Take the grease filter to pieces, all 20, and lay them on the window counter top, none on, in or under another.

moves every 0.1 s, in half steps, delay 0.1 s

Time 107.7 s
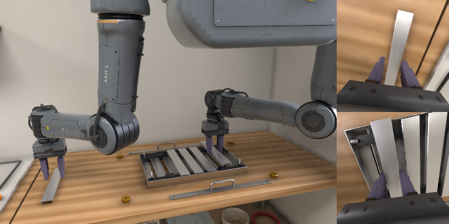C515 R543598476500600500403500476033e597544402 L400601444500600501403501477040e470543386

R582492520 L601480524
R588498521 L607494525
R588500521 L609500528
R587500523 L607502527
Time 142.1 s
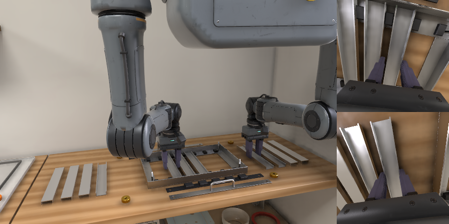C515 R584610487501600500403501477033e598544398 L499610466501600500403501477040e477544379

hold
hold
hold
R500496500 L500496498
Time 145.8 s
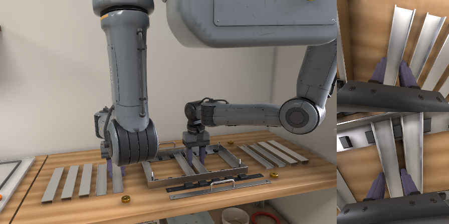C515 R522609471501600500403501476034e587543409 L448611455501600500403501477033e478543370

hold
R500500500500500500491
hold
R500494500 L500494500
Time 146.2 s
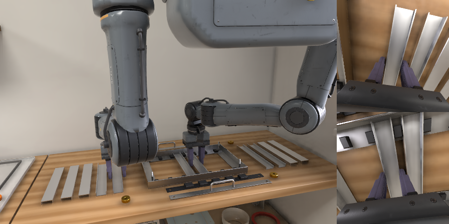C515 R522609471501600500403501476033e587543409 L448611454501600500403501477040e477543370

R500472500 L502474500
R506448501 L507454504
R529442508 L535452511
R554448515 L566460517
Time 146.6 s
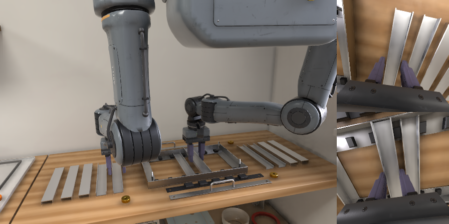C515 R523602471500600500403500476033e590543409 L449604455501600501403501477040e481543371

R580468520 L589480524
R593486524 L600496528
R600496528 L606502529
R604498531 L609500528
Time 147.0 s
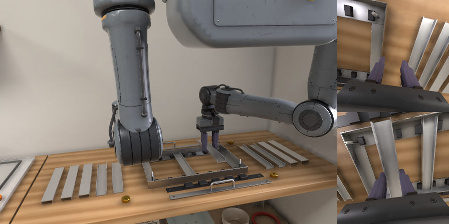C515 R541595476500600500403500476033e597544403 L470601460500600500403500477040e479543371

R602502530500502498500 L609496526
R597506527 L609496524
R585516523 L609500524500498498500
R568530517500500500500 L604502521
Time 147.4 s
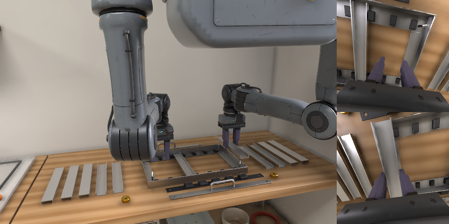C515 R564596482501600500403501477033e599544399 L494600466500600500403500477040e478544378

R539546510 L586502517
R514552503 L563500512
R502534500 L531500506
L510500502
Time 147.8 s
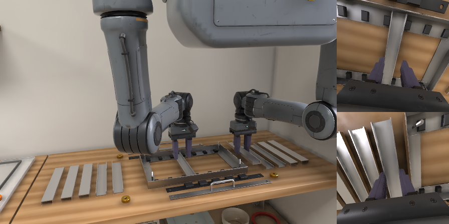C515 R571606484501600499403501477033e598544398 L511601469501600500403501476040e480543384

hold
R500500500
L500502500
R500506500 L498514500
R500510500 L494526499
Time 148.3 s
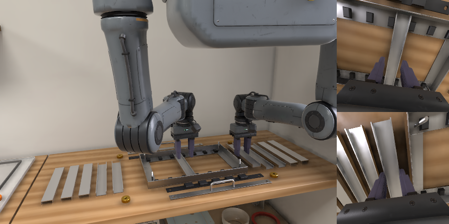C515 R571607484501600500403501477033e598544398 L511601469501600500403501476040e480543384

R500514498 L494530499
R500514498 L498530500
R500510498 L500524500
R500506498 L500516502
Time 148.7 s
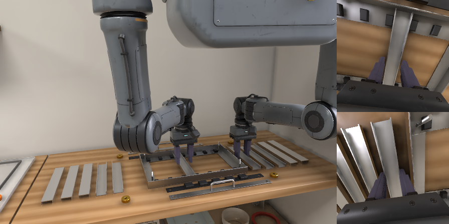C515 R571610484501600500403501477033e598544398 L511608469501600500403501476040e479543384

R500504498 L498508500
L500502500
R500500500
R500500500500500500514 L500500500500500500488
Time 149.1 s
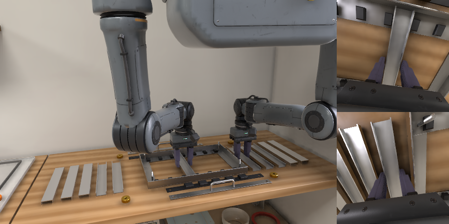C515 R571610484501600500403501477033e598544398 L510609469501600500403501476040e479543384

R500500500500500500507 L500500500
hold
hold
hold
hold
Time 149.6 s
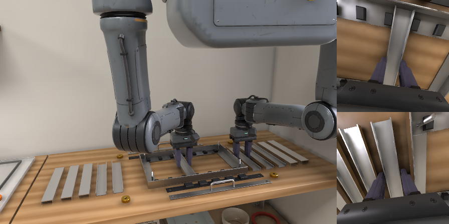C515 R571610484501600500403501477040e598544398 L510609469501600500403501476033e479543384

L500496500500500500491
R500492500 L499472496
R500484500500500500540 L493448493
R500476500500500500540 L472444488
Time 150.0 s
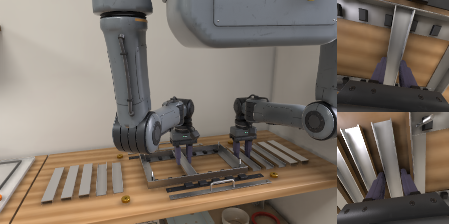C515 R571609484501600500403501477040e598544398 L510603469501600501403501476033e479543382

R500468500500500500540 L447454481
R502460502500500500540 L421470478
R502458509500500500535 L403488477
R507460516 L397498476
